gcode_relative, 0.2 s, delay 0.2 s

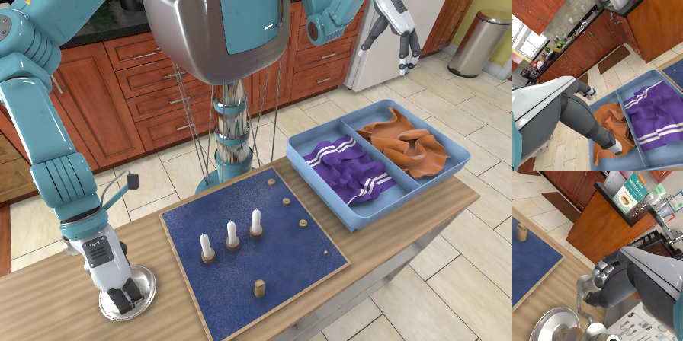R 419 -591 185, -1 0 -100, 96 -29 -1, 36, tips 15 21 124, 24 72 125, 7 72 126. L 448 126 372, 0 0 -100, -100 0 0, 96, tips 15 12 123, 21 -106 124, 4 -106 125. Base. Camera 702 -559 713, -46 46 -75, 69 72 2

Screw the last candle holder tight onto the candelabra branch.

T1 G91 G1 X1.0 Y-1.2 Z0.1 A-0.3 B0.2 C15.0 S6.5
T1 M100 (thumb) 3.0 27.5 -9.1
T1 M100 (index) -1.8 -14.6 -3.8
T1 M100 (middle) -1.0 -13.8 -5.4
